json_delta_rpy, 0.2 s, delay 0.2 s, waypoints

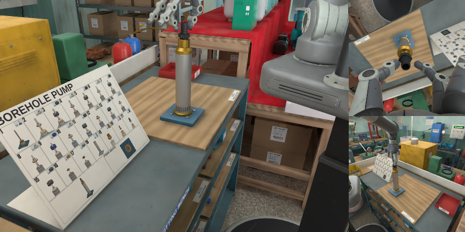R 479 149 375, 0 5 -100, 5 100 5, 37, tips 0 -31 175, 30 125 157, 0 30 178, -30 123 159. Base. Camera -238 860 546, 65 -60 -47, -68 -73 0

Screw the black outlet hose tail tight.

{"arm": {"position": {"x": -1.0, "y": -0.6, "z": 0.3}, "rotation": {"roll": 0.1, "pitch": 0.0, "yaw": 37.8}, "grip": 0.09, "thumb": {"thumb_x": 0.0, "thumb_y": 11.7, "thumb_z": 0.5}, "index": {"index_x": 0.0, "index_y": -0.9, "index_z": 0.4}, "middle": {"middle_x": 0.0, "middle_y": -12.9, "middle_z": 0.1}, "ring": {"ring_x": 0.0, "ring_y": 2.1, "ring_z": -2.0}}, "base": {"forward": 0.5, "left": 0.1, "turn_left": 0.0}}
